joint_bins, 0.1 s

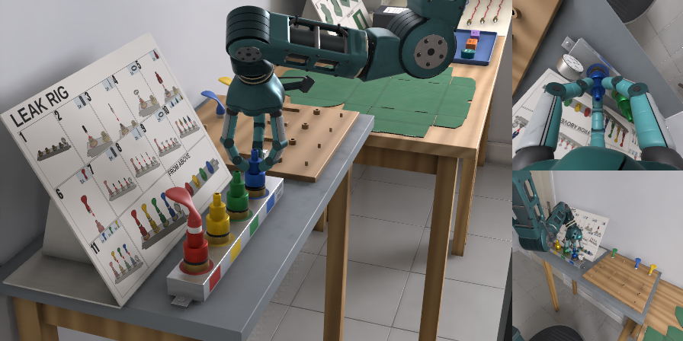R joints -18 7 97 -41 -113 -85, 400 35 78, 0 0 -100, 1 100 0, 17, tips 0 -16 152, 14 8 152, -17 10 153. Torso joints 842. Base. Camera 262 1167 605, 11 -90 -43, -99 -12 0

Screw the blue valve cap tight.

128 128 128 128 128 128 34 128 127 128 129 129 128 127 129 128 128 128 128 128
